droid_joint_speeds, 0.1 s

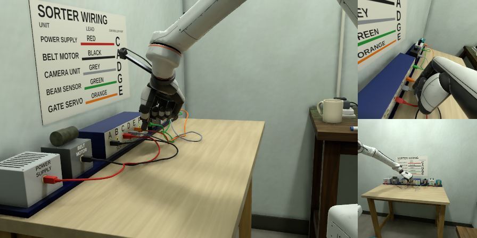R joints 46 28 94 -60 39 101, 516 -579 71, 36 -14 -92, -39 -92 -1, 0, tips 30 62 114, 25 67 177, 9 62 106, -14 57 94, -31 55 85. Torso joints 382. Base. Camera 512 452 303, -9 -97 -20, -99 10 -3

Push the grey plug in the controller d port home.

[0.01, 0.06, -0.05, -0.01, -0.02, 0.01, 1.00, 0.000, 0.000, 0.000, 0.000, 0.000, 0.000, 0.000, 0.000, 0.000, 0.000, 0.000, 0.000, 0.000, 0.000, 0.000, 0.000, 0.000, 0.000, 0.00]
